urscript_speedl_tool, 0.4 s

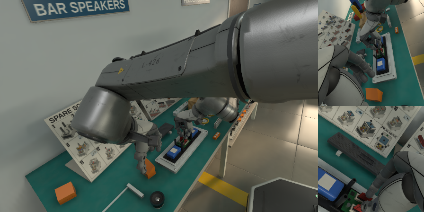R 57 497 596, -4 100 3, -77 -4 63, 0, tips 17 39 134, 17 63 135, 7 47 81, -11 44 72. L -62 346 333, 0 100 0, -30 0 -95, 66, tips 12 -10 134, 26 -92 135, 7 -92 135, -11 -44 71. Base. Camera 565, -5 49 87, 99 11 0

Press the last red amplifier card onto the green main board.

speedl(in_tool([0.002, 0.004, -0.023, 0.00, 0.00, 0.00]), a=5) # right
rq_move(243) # right
set_thumb([0.000, 0.000, 0.000]) # right
set_index([0.000, 0.000, 0.000]) # right
set_middle([0.000, 0.000, 0.000]) # right
set_ring([0.000, 0.000, 0.000]) # right
speedl(in_tool([-0.001, 0.000, 0.001, 0.00, 0.00, 0.00]), a=5) # left
rq_move(92) # left
set_thumb([0.000, 0.000, 0.000]) # left
set_index([0.000, 0.000, 0.000]) # left
set_middle([0.000, 0.000, 0.000]) # left
set_ring([0.000, 0.000, 0.000]) # left
set_base([0.000, 0.000, 0.000])
